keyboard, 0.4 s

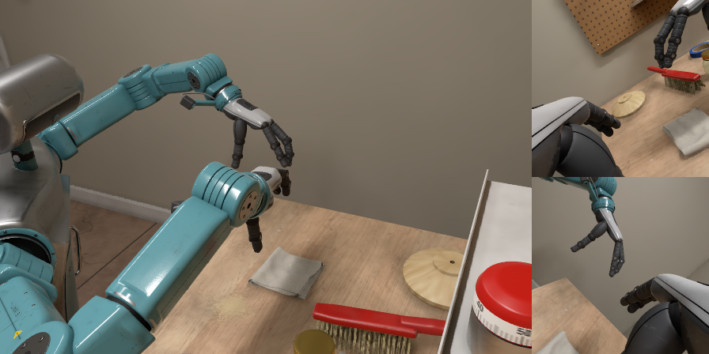R -18 470 722, 14 93 35, 34 -37 86, 96, tips 15 -12 123, 21 106 124, 4 106 125. L -36 481 946, 10 96 -28, -90 20 38, 96, tips 15 12 123, 21 -106 124, 4 -106 126. Camera 642, -2 48 88, 100 5 0

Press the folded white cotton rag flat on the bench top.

esc
